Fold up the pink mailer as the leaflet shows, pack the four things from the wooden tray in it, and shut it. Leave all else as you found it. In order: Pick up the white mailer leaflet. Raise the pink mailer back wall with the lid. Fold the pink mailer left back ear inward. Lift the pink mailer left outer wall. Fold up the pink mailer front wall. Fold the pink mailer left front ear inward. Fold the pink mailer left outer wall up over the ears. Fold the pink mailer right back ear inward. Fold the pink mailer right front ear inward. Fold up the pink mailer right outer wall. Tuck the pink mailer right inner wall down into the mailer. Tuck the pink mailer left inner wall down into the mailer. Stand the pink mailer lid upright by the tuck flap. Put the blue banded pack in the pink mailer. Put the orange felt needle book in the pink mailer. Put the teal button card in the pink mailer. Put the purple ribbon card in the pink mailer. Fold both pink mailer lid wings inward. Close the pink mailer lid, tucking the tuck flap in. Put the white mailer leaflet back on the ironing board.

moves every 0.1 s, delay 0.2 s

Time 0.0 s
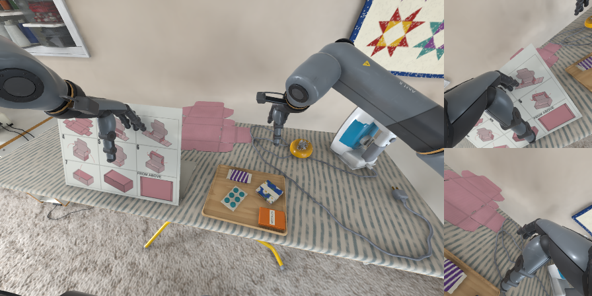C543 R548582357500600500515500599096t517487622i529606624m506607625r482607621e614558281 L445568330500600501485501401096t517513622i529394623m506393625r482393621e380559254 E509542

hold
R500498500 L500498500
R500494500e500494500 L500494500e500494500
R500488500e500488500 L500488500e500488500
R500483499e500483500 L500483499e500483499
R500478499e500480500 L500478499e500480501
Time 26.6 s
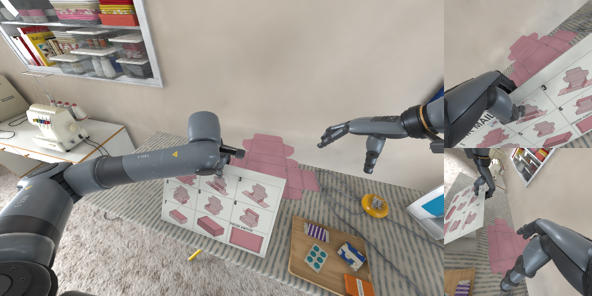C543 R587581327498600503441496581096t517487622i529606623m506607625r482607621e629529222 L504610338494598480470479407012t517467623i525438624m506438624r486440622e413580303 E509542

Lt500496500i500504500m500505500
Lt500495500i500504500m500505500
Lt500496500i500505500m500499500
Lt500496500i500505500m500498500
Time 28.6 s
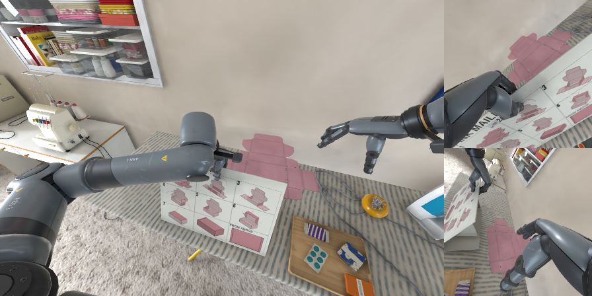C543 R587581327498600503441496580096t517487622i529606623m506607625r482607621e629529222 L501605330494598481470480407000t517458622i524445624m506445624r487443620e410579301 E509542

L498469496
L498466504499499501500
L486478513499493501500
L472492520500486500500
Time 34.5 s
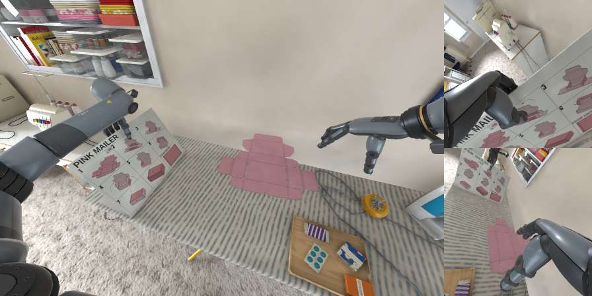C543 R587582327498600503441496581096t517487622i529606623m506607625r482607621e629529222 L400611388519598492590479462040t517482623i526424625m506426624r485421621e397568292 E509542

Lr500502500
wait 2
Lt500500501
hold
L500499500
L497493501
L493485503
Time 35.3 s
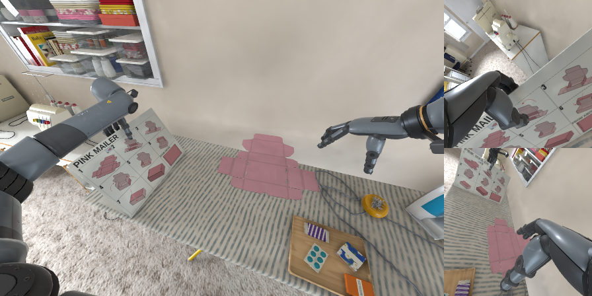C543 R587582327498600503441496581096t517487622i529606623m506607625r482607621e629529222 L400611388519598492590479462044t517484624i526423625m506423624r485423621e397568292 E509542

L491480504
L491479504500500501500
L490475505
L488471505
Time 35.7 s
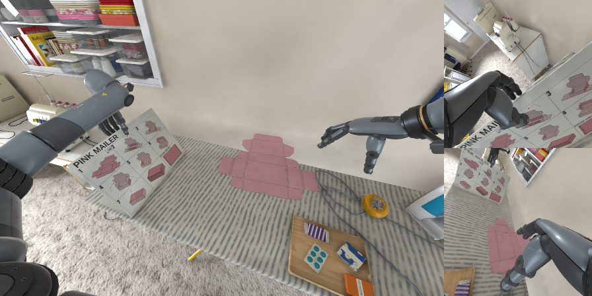C543 R587582327498600503441496581096t517487622i529606623m506607625r482607621e629529222 L397603390519598492590479462044t517484624i526423625m506423624r485423621e398565294 E509542

L485466506
L485464506500501500500t500498500i500501500m500501500r500502500
L507475497502509500500t500496499i500502500
L536489484504520501500t500498500i500501500r500501500e479497476
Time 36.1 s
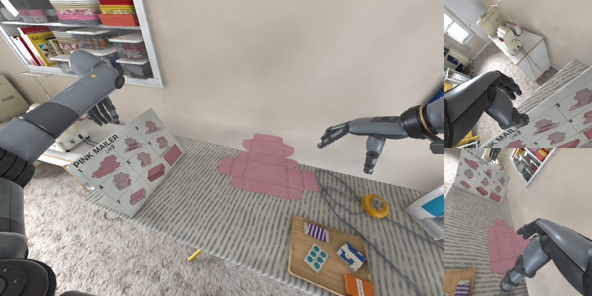C543 R587582327498600503441496581096t517487622i529606623m506607625r482607621e629529222 L391588392519598492590479462044t517484624i526423625m506423624r485423621e400560298 E509542

L551497475504526502500t500496500i500501500m500501500r500501500e475496468
L555498473504526501500t500501500e481496474
L555499474504526500500t500501500
L555500475504527500500
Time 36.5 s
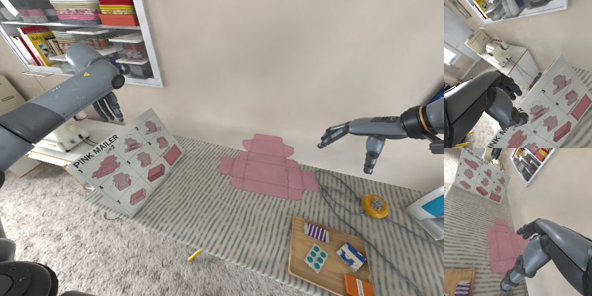C543 R587582327498600503441496580096t517487622i529606623m506607625r482607621e629529222 L410586384514599492572485433039t517480624i526425625m506425624r485425621e392559287 E509542

L555500476504527500500
L555499475504527500500
L555499474504527500500
L555499474504527500500e497498495
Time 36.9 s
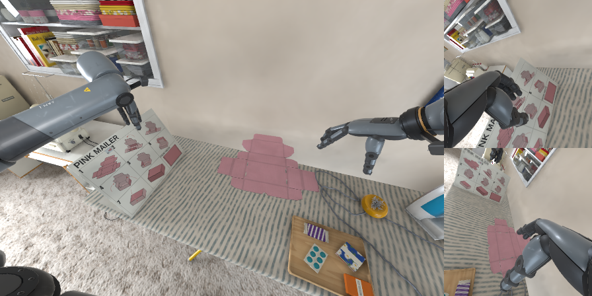C543 R587582327498600503441497581096t517487622i529606623m506607625r482607621e629529222 L433586373509599494540491409040t517481624i526425625m506425624r485425621e388558280 E509542

L555499475504527500500e499500500
L554499475504527501500
L554499475504527501500
L555499475504527500500
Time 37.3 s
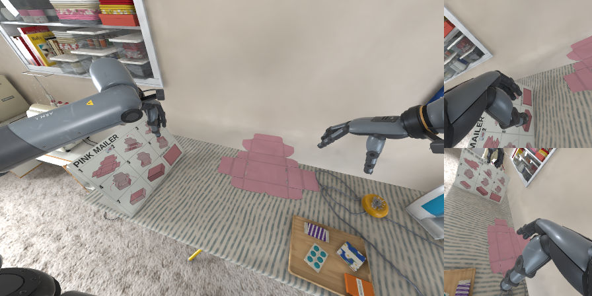C543 R587581327498600503441496581096t517487622i529606623m506607625r482607621e629529222 L457584363505600498500498400040t517481624i526425625m506425624r485425621e387557280 E509542

L554499475504527500500
L554498475504527500500
L553499475504527500500
L552499476504526500500
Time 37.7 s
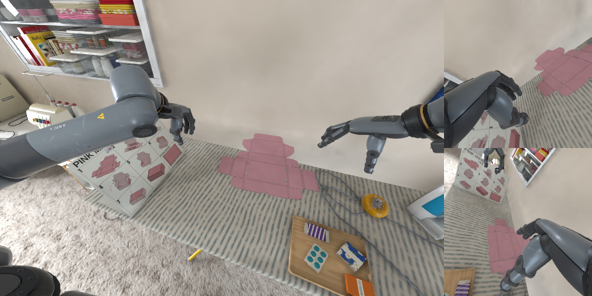C543 R587581327498600503441496581096t517487622i529606623m506607625r482607621e629529222 L481583352504600503460504408040t517481624i526425625m506425624r485425621e392562286 E509542

R500500500 L535499484502517500500
L513500493501507500500
L501500499
hold
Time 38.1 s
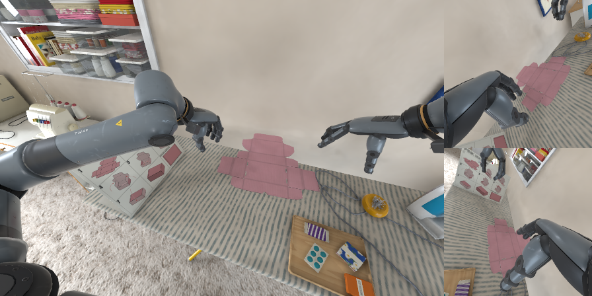C543 R587581327498600503441496581096t517487622i529606623m506607625r482607621e628529222 L495583345504600506438507422040t517481624i526425625m506425624r485425621e397566293 E509542

hold
B506500496
B518500489
B532499479
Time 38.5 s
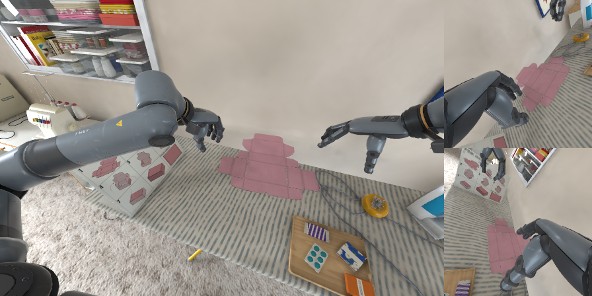C543 R587581327498600503441496581096t517487622i529606623m506607625r482607621e629529223 L496583345504600506438508422040t517481624i526425625m506425624r485425621e398566294 E509542

B544499472
L503504508 B552498468
R502502504 B556498466
B555498467
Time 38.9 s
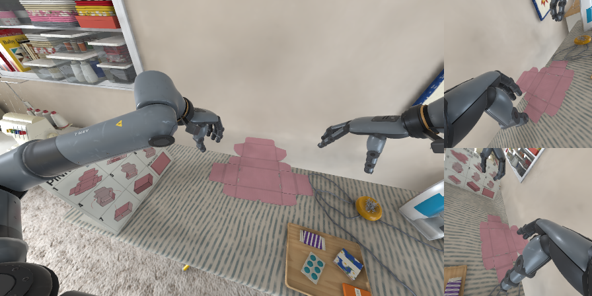C543 R587581327498600503441496581096t517487622i529606623m506607625r482607621e629529222 L496583345504600506438507422040t517481624i526425625m506425624r485425621e398566293 E509542

B548499472
B537499478
B524500485
R498498495 L497497494 B511500495
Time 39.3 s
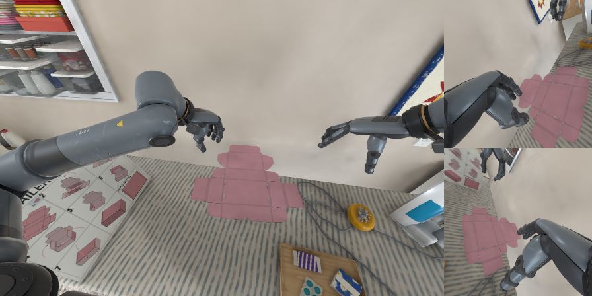C543 R587582327498600502441497581096t517487622i529606623m506607625r482607621e628529220 L496584345504600505438507422040t517481624i526425625m506425624r485425621e397566291 E509542

hold
L498498495
hold
hold
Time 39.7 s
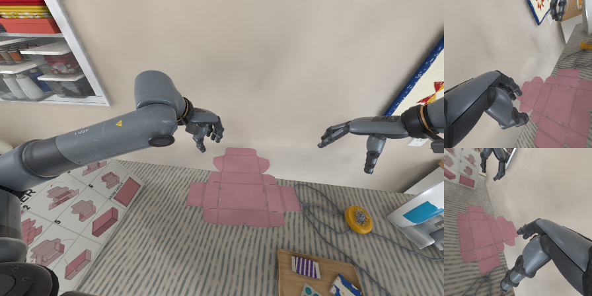C543 R587581327498600503441496580096t517487622i529606623m506607625r482607621e629529222 L496583345504600506438507422040t517481624i526425625m506425624r485425621e397566293 E509542

R501501503
hold
hold
hold
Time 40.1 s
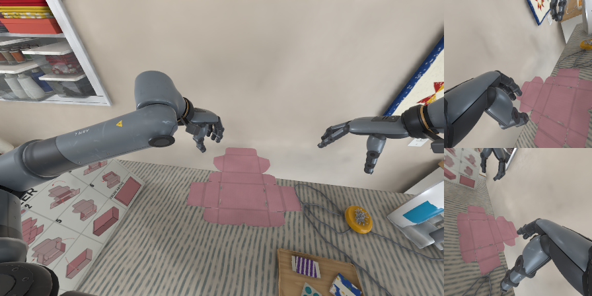C543 R587581327498600503441497581096t517487622i529606623m506607625r482607621e628529221 L496583345504600506438507422040t517481624i526425625m506425624r485425621e397566292 E509542

E498502
E486518
E466543
E450562
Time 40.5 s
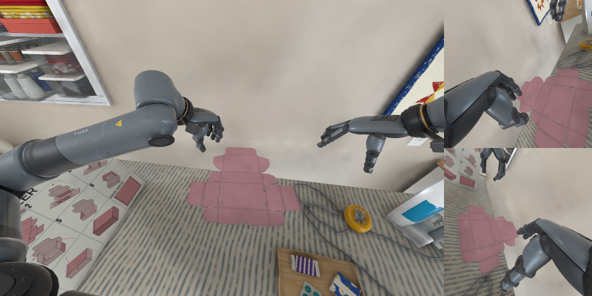C544 R586581329498600503440496580096t517487622i529606623m506607625r482607621e629529224 L494583345504600506439507421040t517481624i526425625m506425624r485425621e396566292 E508543

E450563
E466543
hold
hold
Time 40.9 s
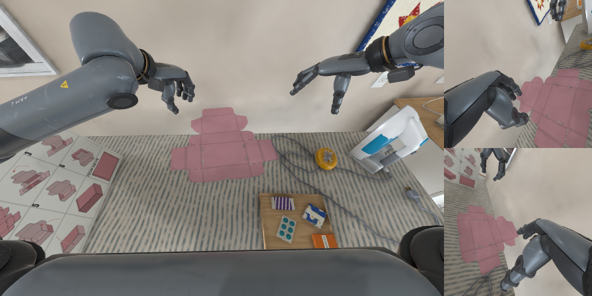C558 R565576345497600502425496567096t517487622i529606623m506607625r482607621e628524250 L472578343503600507455507411040t517481624i526425625m506425624r485425621e386561272 E497558

hold
hold
hold
hold
